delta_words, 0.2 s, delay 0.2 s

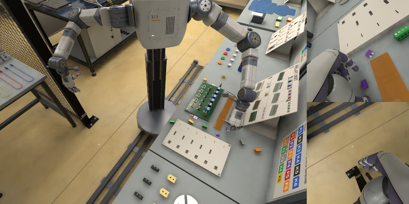R -541 809 842, 13 71 69, -12 71 -70, 96, tips 15 -12 123, 21 106 124, 4 106 125, -13 107 122, -28 104 102. L 438 885 513, 0 100 0, 43 0 90, 36, tips 15 -13 124, 15 -85 125, 6 -43 75, -9 -40 66, -21 -39 60. Base. Camera 910, -1 78 63, 100 2 0

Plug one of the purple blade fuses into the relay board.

R right 0t500500500 L down 10 tipaway 0 close 17t500489500i501517500m500500500r500500500l500500500 B500500500
